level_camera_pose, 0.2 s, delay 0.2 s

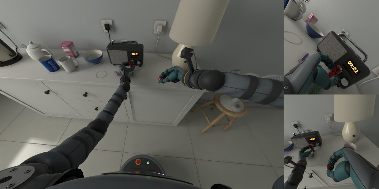R 97 324 345, -68 69 24, 39 6 92, 18, tips 14 30 124, 23 62 125, 6 63 125, -10 42 56, -22 42 51. L -82 414 583, 54 12 84, 84 -2 -54, 36, tips 15 -21 124, 24 -72 125, 7 -72 125, -10 -40 62, -22 -40 58. Camera 467, 0 79 61, 100 0 0
R524581336432569524539506592018t500500500i500500500m500500500r500500500l500500500 L480604396554512584584498446036t500500500i500500500m500500500r500500500l500500500

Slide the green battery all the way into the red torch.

R524581336432569524539506592003t500512496i499494498m500493497 L479603395554512584584498446050t500508500i500491500m500491500r500499503l500500502
